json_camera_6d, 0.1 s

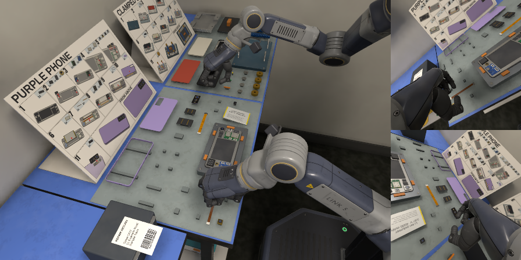R 70 -153 955, 3 71 70, -96 21 -17, 9, tips 17 30 107, 18 65 108, 7 43 74, -10 40 66, -21 39 60. L 61 162 670, 3 70 71, 95 19 -23, 10, tips 17 -29 106, 18 -64 107, 7 -43 74, -10 -40 66, -21 -39 59. Base. Camera 636, -3 -71 -71
{"right": {"position": [0.070, -0.153, 0.955], "rotation": [0.267, 0.672, -0.690, -0.963, 0.208, -0.170], "gripper": 0.009, "thumb": [0.017, 0.030, 0.107], "index": [0.018, 0.065, 0.108], "middle": [0.007, 0.043, 0.074], "ring": [-0.010, 0.040, 0.066], "little": [-0.021, 0.039, 0.060]}, "left": {"position": [0.061, 0.162, 0.670], "rotation": [0.296, -0.684, 0.666, 0.955, 0.191, -0.228], "gripper": 0.010, "thumb": [0.017, -0.029, 0.106], "index": [0.018, -0.064, 0.107], "middle": [0.007, -0.043, 0.074], "ring": [-0.010, -0.040, 0.066], "little": [-0.021, -0.039, 0.059]}, "base": [0.000, 0.000, 0.000]}

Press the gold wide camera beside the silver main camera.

{"right": {"position": [0.070, -0.153, 0.955], "rotation": [0.267, 0.672, -0.690, -0.963, 0.209, -0.170], "gripper": 0.010, "thumb": [0.017, 0.030, 0.107], "index": [0.017, 0.065, 0.108], "middle": [0.006, 0.043, 0.074], "ring": [-0.010, 0.041, 0.066], "little": [-0.021, 0.039, 0.059]}, "left": {"position": [0.058, 0.187, 0.660], "rotation": [0.301, -0.678, 0.670, 0.953, 0.193, -0.232], "gripper": 0.011, "thumb": [0.017, -0.029, 0.106], "index": [0.018, -0.065, 0.107], "middle": [0.007, -0.043, 0.074], "ring": [-0.010, -0.040, 0.065], "little": [-0.021, -0.040, 0.059]}, "base": [0.000, 0.000, 0.000]}
